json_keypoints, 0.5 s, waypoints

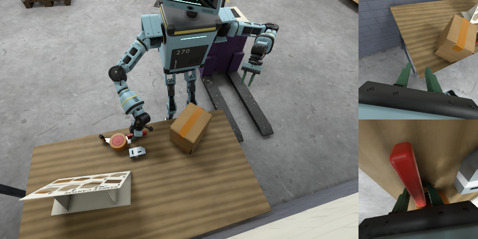R 484 -510 18, -1 -46 -89, 100 -1 0, 42. L 450 266 313, 52 -37 -77, -58 -82 0, 35. Base. Camera 1080 -409 1115, -50 19 -84, 28 96 5
{"right": {"points": [484.4, -454.8, 125.0, 452.7, -509.8, 18.6, 514.4, -510.2, 18.3]}, "left": {"points": [386.8, 310.5, 405.3, 433.6, 243.0, 313.5, 465.6, 288.4, 313.3]}, "base": [0.0, 0.0, 0.000]}

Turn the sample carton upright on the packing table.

{"right": {"points": [483.3, -443.5, 146.2, 446.0, -498.5, 39.3, 521.8, -499.0, 40.0]}, "left": {"points": [393.9, 311.6, 386.3, 437.3, 239.5, 297.1, 470.1, 277.9, 296.3]}, "base": [0.1, 0.3, 0.000]}
